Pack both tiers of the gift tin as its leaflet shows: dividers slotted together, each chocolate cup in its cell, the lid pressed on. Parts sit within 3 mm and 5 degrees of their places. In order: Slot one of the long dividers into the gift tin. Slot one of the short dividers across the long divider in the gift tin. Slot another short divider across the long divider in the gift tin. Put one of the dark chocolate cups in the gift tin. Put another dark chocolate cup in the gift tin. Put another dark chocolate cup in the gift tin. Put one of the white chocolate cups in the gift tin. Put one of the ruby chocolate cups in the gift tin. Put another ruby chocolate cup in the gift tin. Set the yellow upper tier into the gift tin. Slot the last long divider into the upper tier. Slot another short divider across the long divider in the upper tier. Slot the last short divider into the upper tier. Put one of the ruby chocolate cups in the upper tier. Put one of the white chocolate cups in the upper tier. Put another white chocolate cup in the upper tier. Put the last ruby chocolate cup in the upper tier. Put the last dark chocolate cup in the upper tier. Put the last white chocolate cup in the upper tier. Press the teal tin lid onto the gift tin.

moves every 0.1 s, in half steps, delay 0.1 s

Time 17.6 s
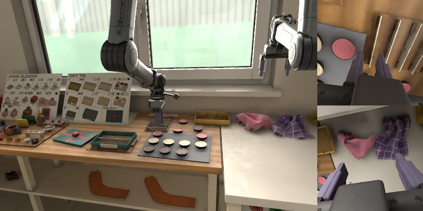C519 R626560491504599516597499477094e601524396 L494615496500600500522500597026e469522419

L503526510
L503530510
L501528503
L503516499
hold
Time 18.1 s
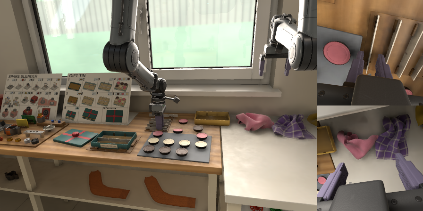C519 R626560491504599516597499477094e601524396 L495621497500600500522500597026e469523423

L500500500
L500500500500500500474
L500500500
hold
hold
hold
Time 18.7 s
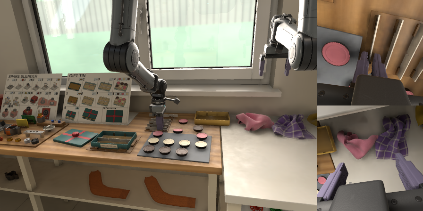C519 R626560491504599516597499477094e601524396 L495622497500600500522500597005e469523423

hold
hold
hold
L499486497
L490472494500504500500
L463466479500522500500
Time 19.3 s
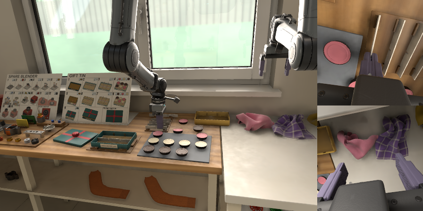C519 R626560491504599516597499477094e601524396 L495621497500600500522500597001e469523422

L432466465500544500500
L407474452500558500500e443472458
L393486449500566500500e427468467
L385492448500568500500e417462476
L383494447498568499500e410452484
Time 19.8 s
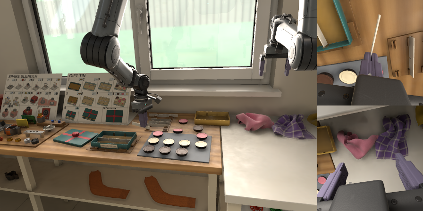C519 R626560491504599516597500477094e600524396 L472613486500600500566500575001e457516412

L382496445498568499500
L382498445500568500500
L391500448500564500500
L407502457500558500500
L436510471500540500500
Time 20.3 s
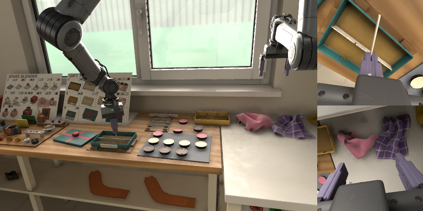C519 R626560491504599516597500477094e600524396 L441612471500600500598500522001e431500409

L464514482500522500500
L487512490500510500500
hold
hold
hold
hold
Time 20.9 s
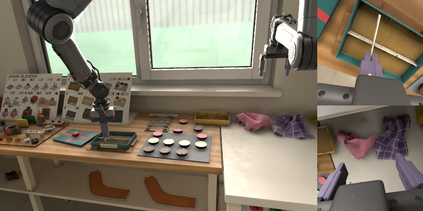C519 R626560491504599516597499477094e601524396 L433615468500600500600500506001e425495411

L502500501
L504500500
L507502498497500501500
L506506500
L502510501500500500500
L498508499500512500500
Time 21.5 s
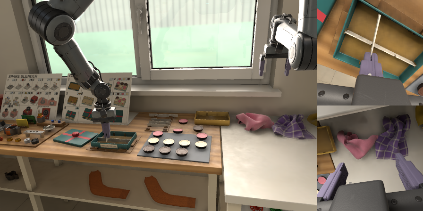C519 R626560491504599516597499477094e601524396 L435615468499600499600501506001e426496411

L494504498500528500500
L491500501500536500500
L491500501500538500500
L496506500500526500500
L500510500500510500500
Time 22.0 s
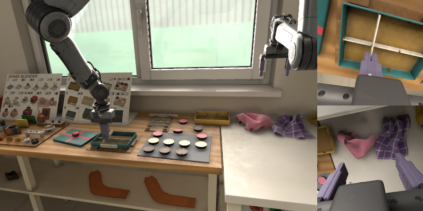C519 R626560491504599516597499477094e601524396 L433617468499600500598501479001e422494415

L500512500
L499512502
L499512502
L500510500
L499510497
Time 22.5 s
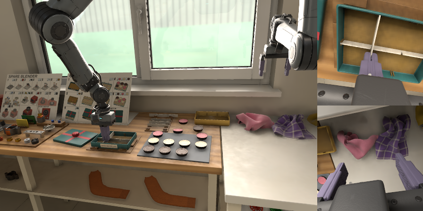C519 R626560491504599516597499477094e601524396 L433620468499600500597501477001e423495416

L500512500
hold
L500500500
hold
hold
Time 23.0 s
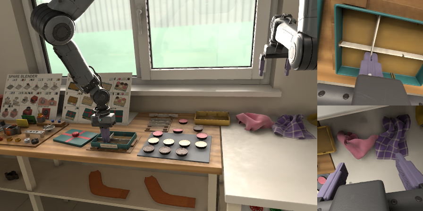C519 R626560491504599516597499477094e601524396 L433621468499600500597501477001e423496417

hold
hold
hold
L500500500500500500514
L500500500500500500511
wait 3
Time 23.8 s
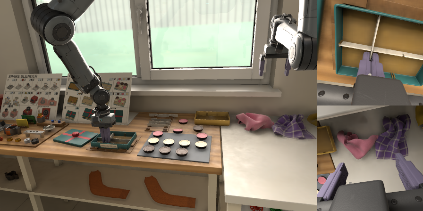C519 R626560491504599516597499477094e601524396 L433621468499600500597501477005e423496417

hold
hold
L500492500
L499476502500500500514
L508466507500508500500
L524464516500520500500
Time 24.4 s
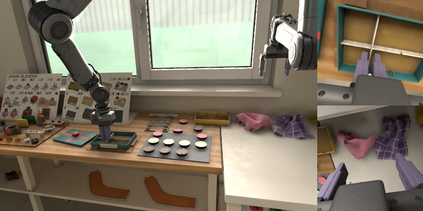C519 R626560491504599516597499477094e601524396 L433619468499600500597501477012e422495416

L549476534500538500500
L571490554500558500500
L584496565501570498500
L586498566500574500500
L584500565498574499500
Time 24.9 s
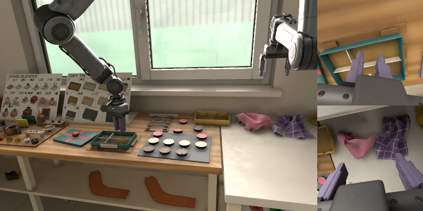C519 R626560491504599516597499477094e601524396 L447613479500600501579501439026e420496426

L586498571498574499500
L587494569500574500500
L588494565501574498500
L587496562501570498500
L585500562500566500500
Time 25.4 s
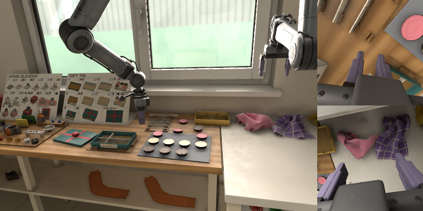C519 R626560491504599516597499477094e601524396 L474613500500600500513500401026e428505447

L567508548500552500500
L540514529500532500500
L515512512500516500500
L505506504500506500500
hold
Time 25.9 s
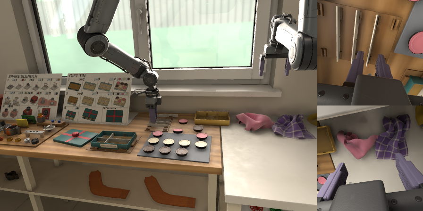C519 R626560491504599516597499477094e601524396 L486615509500600500478500403026e438510460

hold
L498502499
L498514499
L497526497
L498530499
L497528501
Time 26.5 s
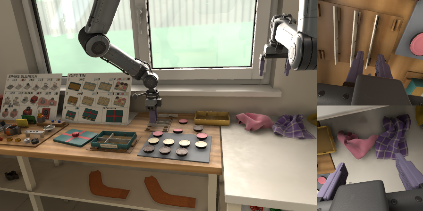C519 R626560491504599516597499477094e601524396 L486618509500600500478500403026e439511460

L497516501
hold
L500500500
L500500500500500500474
hold
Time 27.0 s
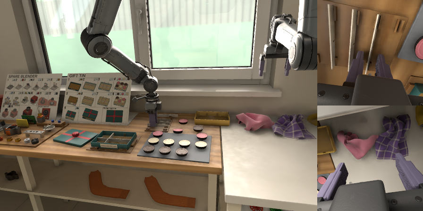C519 R626560491504599516597499477094e601524396 L486622509500600500478500403026e440512460

hold
hold
hold
hold
hold
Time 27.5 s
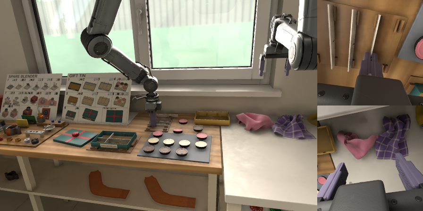C519 R626560491504599516597499477094e601524396 L486622509500600500478500403001e440512461

hold
L499484497500498500500
L493468491500492500500
L465466464500470500500
L437472436500444500500
L420480414500428500500
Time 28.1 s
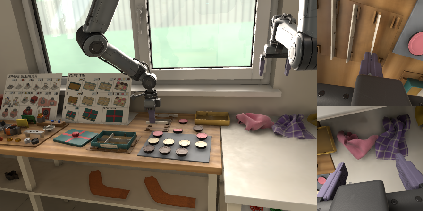C519 R626560491504599516597499477094e600524396 L482616506500600501488501401001e435510456

L414488408500422500500
L410490406500418500500e450452403
L409490410500420500500e458448406
L415496410500424500500
L425506417500428500500
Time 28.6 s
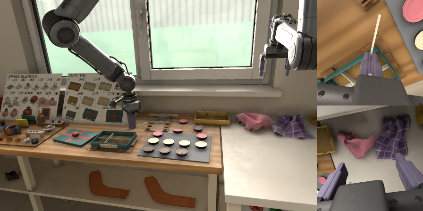C519 R626560491504599516597500477094e600524396 L461612483500600500552500414001e420497431

L450514437500448500500
L471516460500470500500
L487510484500486500500
L495504496
hold
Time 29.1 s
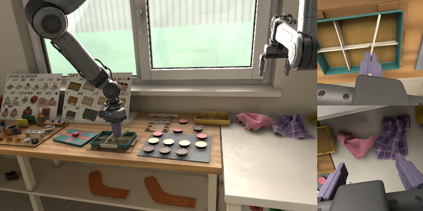C519 R626560491504599516597499477094e600524396 L446615466500600500586500449001e419491418

hold
L501500498
L497500497
L493502495
L494504498502500501500
L496508499
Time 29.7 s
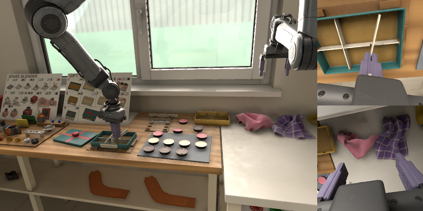C519 R626560491504599516597499477094e601524396 L445615465500600500586500449001e419491418

L501508496500488500500
L505504498500472500500
L507502498500464500500
L507502498500462500500
L504506500500474500500
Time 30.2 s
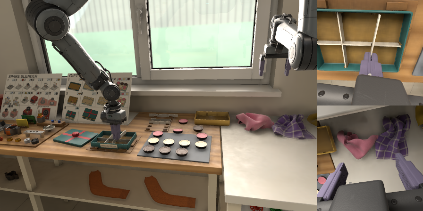C519 R626560491504599516597499477094e601524396 L446616465500600500594501465001e422493415

L501510498500490500500
L500510500
L500510500
L500510500
L500510500
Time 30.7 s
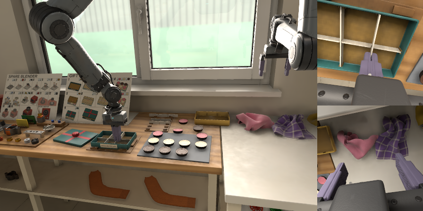C519 R626560491504599516597499477094e601524396 L446619464499600500597501476001e424496413

L502510501
L502510501
L500508500
hold
L500500500
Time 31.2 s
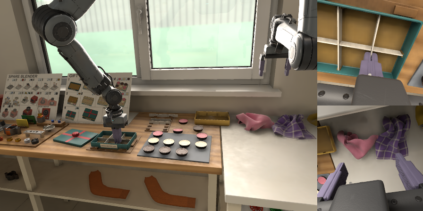C519 R626560491504599516597499477094e601524396 L447621465500600500597501476001e425497414

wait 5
L500500500500500500514
L500500500500500500511
hold
hold
hold
hold
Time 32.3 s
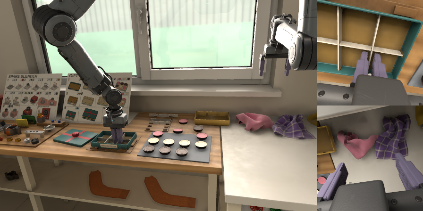C519 R626560491504599516597499477094e601524396 L447621465499600500597501476012e425497414

L500496500
L500480500
L503466497500502500540
L523464485500516500540
L550470470500534500540
L580480454500554500540
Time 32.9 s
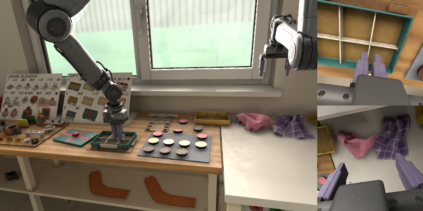C519 R626560491504599516597500477094e600524396 L449615463499600500596501471012e423493412

L599490447500568500540
L607496441500572500536
L601500445500566500500
L571510462500548500500
L538516481500528500500
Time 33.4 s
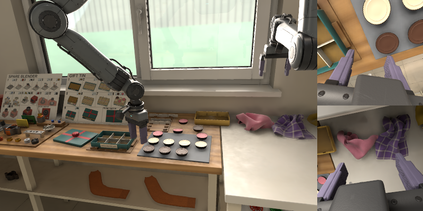C519 R626560491504599516597499477094e601524396 L474612449500600501563501423060e422493415

L514510493500512500500
hold
hold
L499502502
L499516504
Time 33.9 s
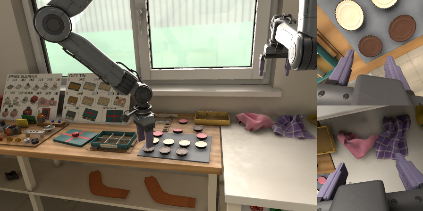C519 R626560491504599516597499477094e601524396 L479614447499600501553501415060e423496416

L499528504
L499534504
L499532504
L499520502
hold
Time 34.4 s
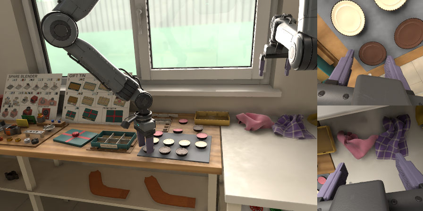C519 R626560491504599516597499477094e601524396 L479622448500600501553501415060e427500417

hold
L499498502500500500487
hold
L500500500
hold
hold
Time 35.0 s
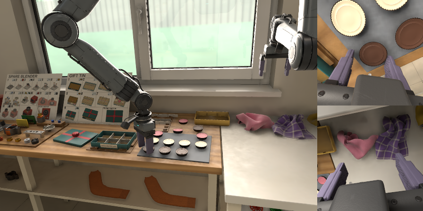C519 R626560491504599516597499477094e601524396 L478622448499600501553501415060e427500417

hold
hold
L500500500500500500497
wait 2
L500486500
L496470505
L476462523
L457464543
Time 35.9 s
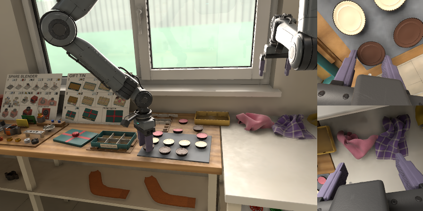C519 R626560491504599516597499477094e601524396 L478619448500600501553501415050e425498417

L437470567
L425480582
L419492584
L426504574
L449512553
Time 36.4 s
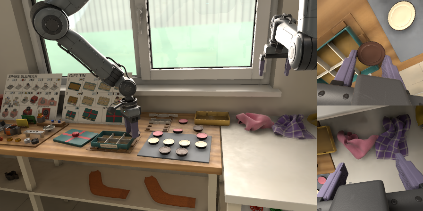C519 R626560491504599516597500477094e600524396 L461612466500600501553501415050e418493424

L473514530
L489510513
hold
hold
hold
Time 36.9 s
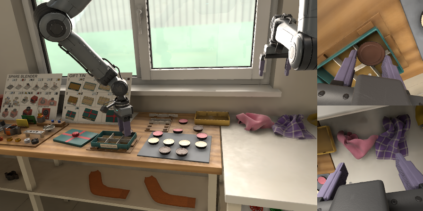C519 R626560491504599516597499477094e601524396 L453615474500600501553501415050e418494428

L501508498
L501518498
L501522498
L498520499
hold
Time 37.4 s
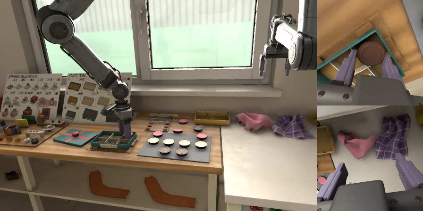C519 R626560491504599516597499477094e601524396 L454618474500600500553501415050e419496429

hold
L500500500
hold
L500500500500500500504
hold
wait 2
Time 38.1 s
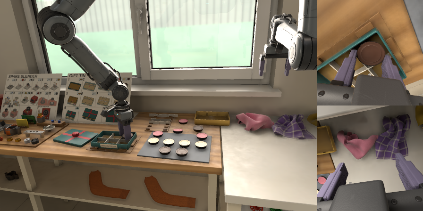C519 R626560491504599516597499477094e601524396 L453619474499600501553501415052e420497429

L500498500
L501488498
L506476500500500500506
L526474506
L555482513
